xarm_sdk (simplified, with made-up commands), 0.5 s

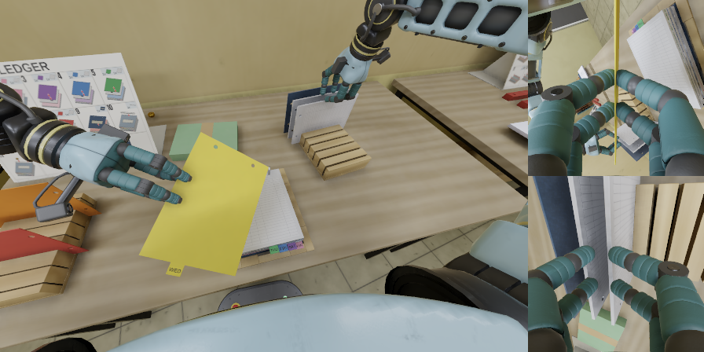R 573 -298 170, 31 5 -95, -94 -15 -31, 12, tips 18 -27 131, 19 1 127, -19 2 127, -19 -27 131. L 299 96 210, -26 -82 -51, 43 38 -82, 0, tips 18 5 130, 19 -6 130, -19 -6 130, -19 5 130. Base. Camera 125 -13 447, 58 -10 -80, -18 -98 0
right.set_servo_cartesian([573.1, -297.8, 170.3, -161.7, 0.1, -80.9])
right.set_gripper_position(89)
right.move_thumb(18.1, -26.9, 130.7)
right.move_index(18.6, 1.1, 127.2)
right.move_middle(-18.6, 1.9, 127.1)
right.move_ring(-18.6, -27.0, 130.9)
left.set_servo_cartesian([299.4, 96.2, 209.8, -121.9, 14.7, 153.3])
left.set_gripper_position(0)
left.move_thumb(18.3, 5.1, 129.7)
left.move_index(18.6, -5.8, 130.3)
left.move_middle(-18.6, -5.7, 130.0)
left.move_ring(-18.6, 5.3, 129.7)
base.move(0.0, 0.0, 0.0)

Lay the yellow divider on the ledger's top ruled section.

right.set_servo_cartesian([573.2, -298.1, 170.1, -161.8, 0.0, -80.9])
right.set_gripper_position(90)
right.move_index(18.6, 0.9, 127.5)
right.move_middle(-18.6, 2.5, 127.7)
right.move_ring(-18.6, -27.3, 131.0)
left.set_servo_cartesian([316.2, 55.8, 167.9, -107.6, 6.7, 170.2])
left.move_thumb(18.3, -15.9, 117.5)
left.move_index(18.6, 27.1, 106.0)
left.move_middle(-18.6, 26.0, 106.6)
left.move_ring(-18.6, -25.4, 106.9)
base.move(-0.1, 0.0, 0.0)
